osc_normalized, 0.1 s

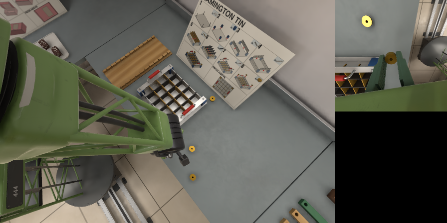R 766 -74 936, 0 0 -100, -80 -60 0, 24. Base. Camera 781 -144 1556, 3 32 -95, 95 -30 -7

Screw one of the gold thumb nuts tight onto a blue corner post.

[0.018, 0.045, 0.029, 0.000, -0.001, 0.108, 0.72, 0.000, 0.000, 0.000]
